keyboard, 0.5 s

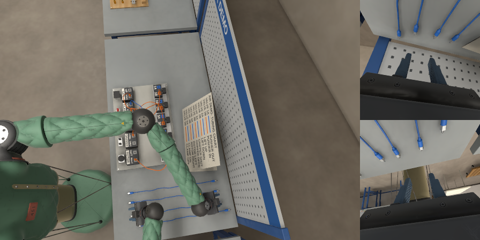R -183 1330 -92, -63 77 -10, 15 0 -99, 40. L 294 1330 -19, 61 78 15, -21 -3 98, 40. Base. Camera 2295, 6 95 32, 100 -6 0

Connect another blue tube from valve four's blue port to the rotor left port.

R> d5 f39 s15 k1 j5 L> d17 f42 s16 i1 e3 l5
